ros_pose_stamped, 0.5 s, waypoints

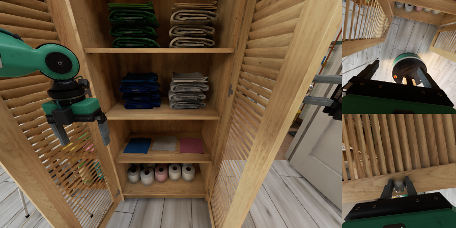R 432 -297 1026, 38 92 0, 0 0 -100, 33. L 436 245 874, 0 0 -100, 0 -100 0, 110. Head 0 26. Camera 146 -1 1100, 90 0 -44, 0 -100 0
right_pose: {position: {x: 0.4319, y: -0.2968, z: 1.0260}, orientation: {x: -0.692, y: 0.138, z: -0.139, w: 0.695}}
right_gripper: {position: 0.0335}
left_pose: {position: {x: 0.4364, y: 0.2453, z: 0.8744}, orientation: {x: 1.000, y: 0.000, z: -0.002, w: 0.001}}
left_gripper: {position: 0.1100}
head: {pan: -0.001, tilt: 0.450}

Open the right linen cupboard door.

right_pose: {position: {x: 0.4300, y: -0.3318, z: 1.0262}, orientation: {x: -0.705, y: 0.099, z: -0.107, w: 0.694}}
right_gripper: {position: 0.0000}
left_pose: {position: {x: 0.4357, y: 0.2447, z: 0.8751}, orientation: {x: 1.000, y: 0.000, z: -0.001, w: 0.000}}
head: {pan: 0.001, tilt: 0.451}
